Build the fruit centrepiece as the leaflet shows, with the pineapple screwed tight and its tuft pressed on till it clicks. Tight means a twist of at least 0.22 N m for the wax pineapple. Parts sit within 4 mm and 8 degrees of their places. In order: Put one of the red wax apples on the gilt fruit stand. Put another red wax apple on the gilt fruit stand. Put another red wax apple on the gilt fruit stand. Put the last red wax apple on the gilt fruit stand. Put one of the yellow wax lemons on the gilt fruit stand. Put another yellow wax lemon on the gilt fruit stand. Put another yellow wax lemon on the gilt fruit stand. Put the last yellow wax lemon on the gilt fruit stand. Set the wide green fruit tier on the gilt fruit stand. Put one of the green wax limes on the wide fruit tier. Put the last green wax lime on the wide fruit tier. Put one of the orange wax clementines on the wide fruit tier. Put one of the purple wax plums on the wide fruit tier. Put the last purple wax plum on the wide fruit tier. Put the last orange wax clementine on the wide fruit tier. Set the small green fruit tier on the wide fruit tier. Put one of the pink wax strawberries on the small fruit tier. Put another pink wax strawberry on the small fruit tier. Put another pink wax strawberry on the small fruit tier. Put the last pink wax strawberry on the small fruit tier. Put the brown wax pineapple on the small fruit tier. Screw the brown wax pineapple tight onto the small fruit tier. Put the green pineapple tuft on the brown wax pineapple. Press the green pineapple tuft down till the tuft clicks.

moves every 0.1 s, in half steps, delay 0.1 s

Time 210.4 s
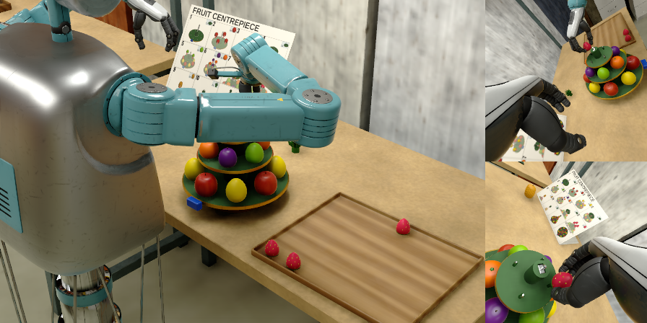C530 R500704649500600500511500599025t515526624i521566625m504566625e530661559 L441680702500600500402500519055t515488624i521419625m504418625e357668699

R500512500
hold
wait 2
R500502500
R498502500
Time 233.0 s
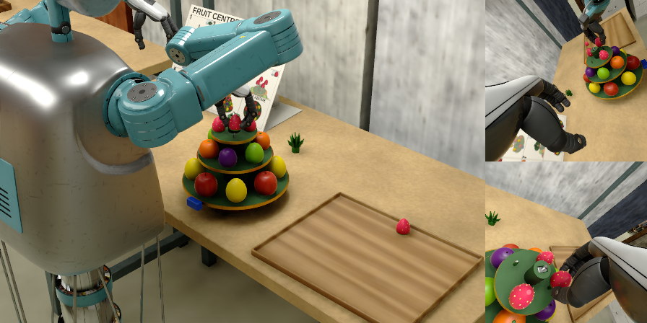C530 R492705639500600500600500494025t515527624i521568625m504565625e514634591 L441680702500600500402500519055t515488624i521419625m504418625e357668699

hold
Ri500493498m500497499
R498500500
R494502500
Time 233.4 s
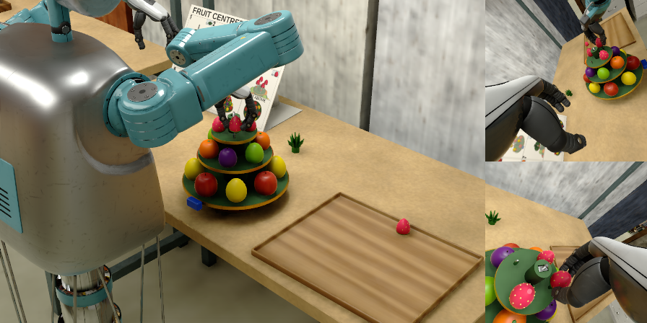C530 R492705639500600500600500494025t515527624i521568625m504566625e514634591 L441680702500600500402500519055t515488624i521419625m504418625e357668699

R492504501
R494502502
hold
hold
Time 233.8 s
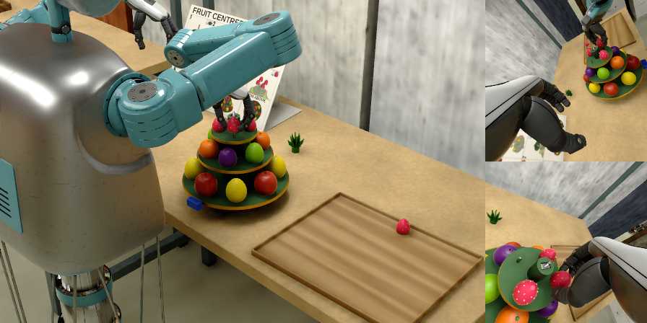C530 R491705639500600500600500494025t515527624i521568625m504566625e513635592 L441680702500600500402500519055t515488624i521419625m504418625e357668699

R500502498
R502504498
R502508498
R500510500
R500512500
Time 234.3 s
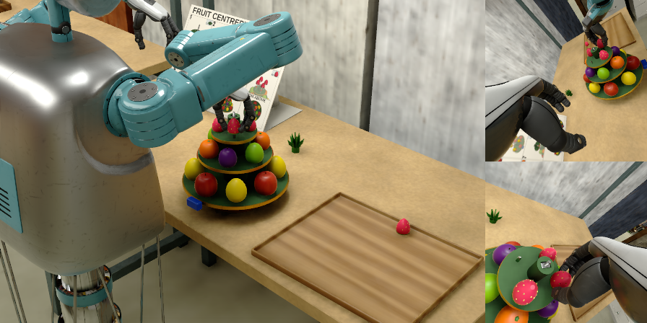C530 R491706639500600500600500494025t515527624i521568625m504566625e513635592 L441680702500600500402500519055t515488624i521419625m504418625e357668699

R500512500
R500512500
R500512502t502510498
R500512502
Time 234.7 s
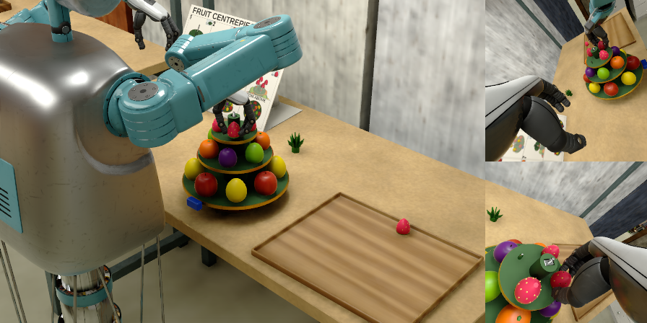C530 R491709639500600500600500494025t515527624i521568625m504566625e513637592 L441680702500600500402500519055t515488624i521419625m504418625e357668699

R498510500
R498506500
Rm500497499
Rt501512497i499491498m500496499
Rt501513496m500496498
Rt501511497i499492498
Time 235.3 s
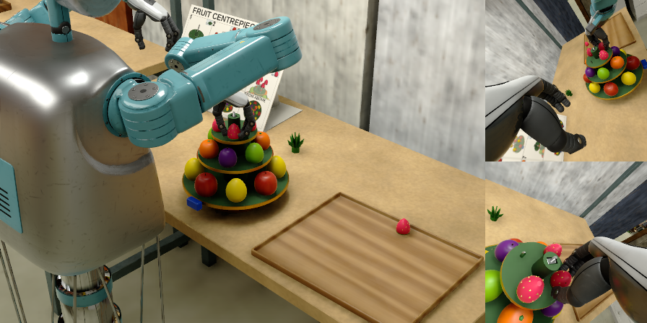C530 R491710639500600500600500494025t515527624i521568625m504566625e513638593 L441680702500600500402500519055t515488624i521419625m504418625e357668699

Rt500503500i500497500m500499500
R500504500t500499500i500501500m500501500
Rt500498500m500502500
Rt500498500i500502500m500502500
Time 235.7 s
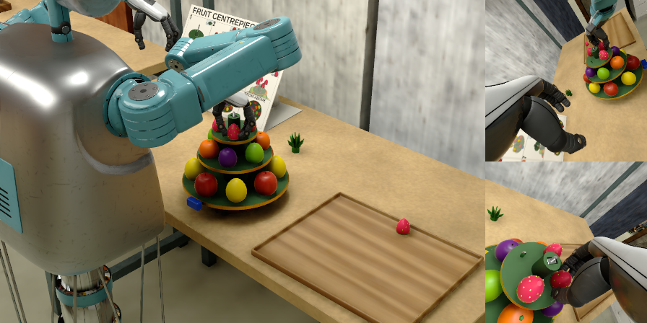C530 R491710639500600500600500494028t515526624i521570625m504567625e513638593 L441680702500600500402500519055t515488624i521419625m504418625e357668699

Rt500498500i500502500m500503500
Rt500494500i500506500m500507500
Rt500494500i500507500m500507500
Ri500504500
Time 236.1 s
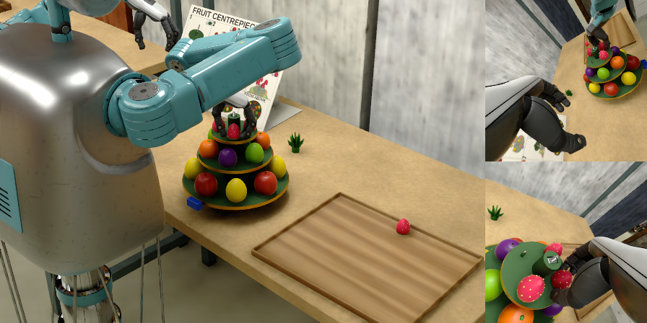C530 R491711639500600500600500494038t515521624i521575625m504573625e513638593 L441680702500600500402500519055t515488624i521419625m504418625e357668699

Ri500499500
Ri500498500
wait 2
R500482500
R502462500
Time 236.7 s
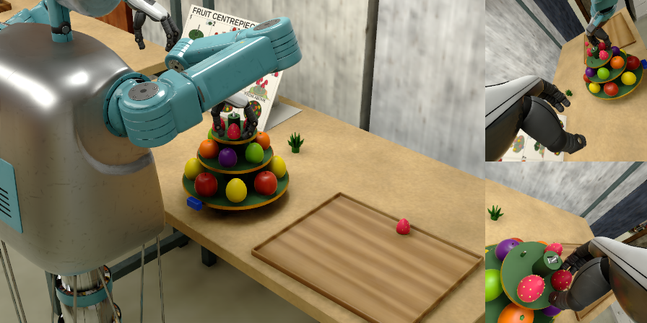C530 R491710639500600500600500494041t515519624i521575625m504575625e513637592 L441680702500600500402500519055t515488624i521419625m504418625e357668699

R514446495e506454478
R531446486e508440467
R556468478e522456451
R576492472e536484441
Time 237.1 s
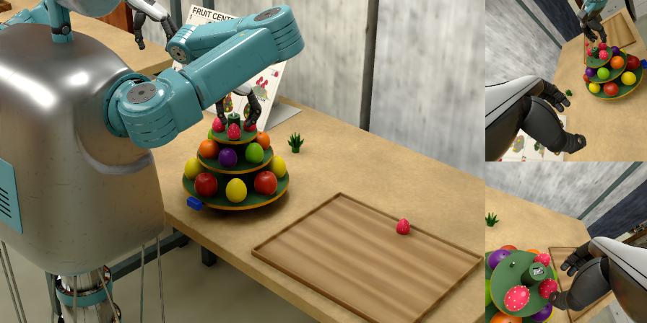C530 R495700638500600500600500494041t515519624i521575625m504575625e516628586 L441680702500600500402500519055t515488624i521419625m504418625e357668699

R589510468e543504435
R592516471500504500500e539510437
R590524471500508500500e532516444
R588524472500510500500e530524446
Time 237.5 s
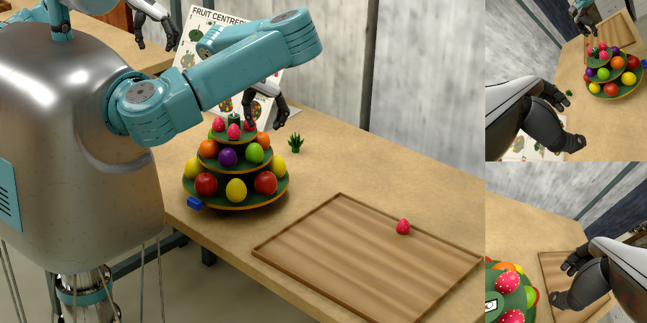C530 R511702632500600500600500493041t515519624i521575625m504575625e522629575 L441680702500600500402500519055t515488624i521419625m504418625e357668699

R588526470500512500500e528530448
R591530467500512500500e524528450
R589530466500512498500e517520457
R585532468500512498500
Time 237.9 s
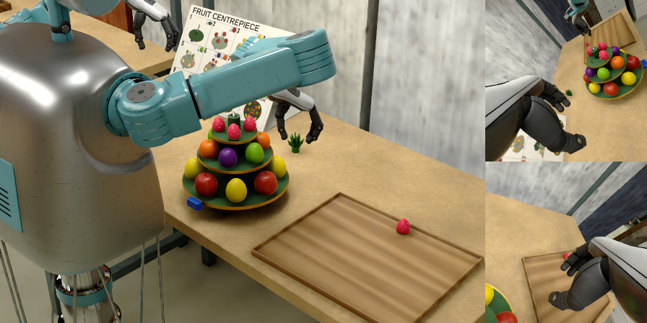C530 R530707625499600500599501485041t515519624i521575625m504575625e528634564 L441680702500600500402500519055t515488624i521419625m504418625e357668699

R582536470500512500500
R584536470500512500500
R583536468500512498500
R580536470500512498500e505518482
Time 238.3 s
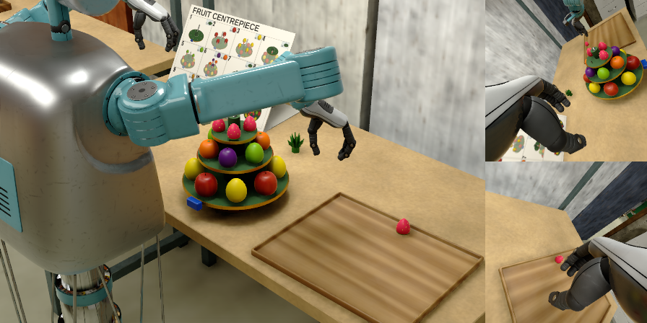C530 R548715618499600499597501476041t515519624i521575625m504575625e530639557 L441680702500600500402500519055t515488624i521419625m504418625e357668699

R580536472500512500500e503516488
R580534472500512500500
R580536470500512498500
R581540468502512498500
